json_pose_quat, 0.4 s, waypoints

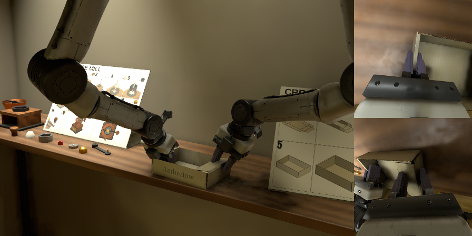R 192 -36 53, 32 29 -90, -67 -60 -43, 32. L 321 96 26, 43 -48 -77, -74 -67 0, 6. Base. Camera -807 314 440, 95 -20 -24, -20 -98 2
{"right": {"position": [0.192, -0.036, 0.053], "rotation": [0.200, -0.891, 0.398, -0.089], "gripper": 0.032}, "left": {"position": [0.321, 0.096, 0.026], "rotation": [0.138, 0.858, -0.382, 0.314], "gripper": 0.006}, "base": [0.000, 0.000, 0.000]}

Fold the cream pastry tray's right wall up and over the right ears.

{"right": {"position": [0.194, -0.035, 0.052], "rotation": [0.144, -0.900, 0.400, -0.091], "gripper": 0.031}, "left": {"position": [0.319, 0.094, 0.020], "rotation": [0.145, 0.854, -0.384, 0.321], "gripper": 0.000}}
